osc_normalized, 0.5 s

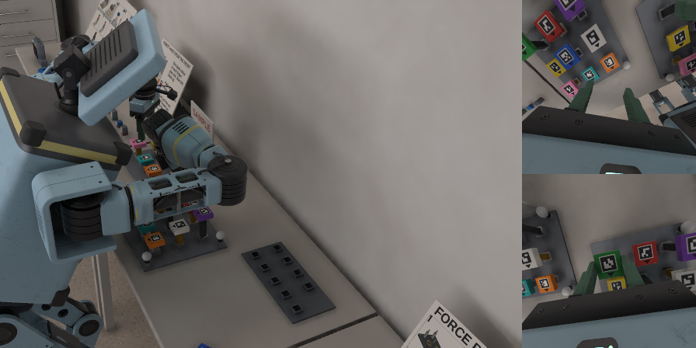R 408 45 123, 33 0 -95, -1 -100 -1, 43. L 369 241 193, 0 0 -100, -71 -71 0, 54. Base. Camera -141 -1319 1114, 43 72 -55, 88 -48 6

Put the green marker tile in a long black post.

[0.002, -0.006, -0.041, -0.016, 0.012, 0.014, 0.36, 0.000, 0.000, 0.000, 0.000, 0.000, 0.000, 0.01, 0.000, 0.000, 0.000]
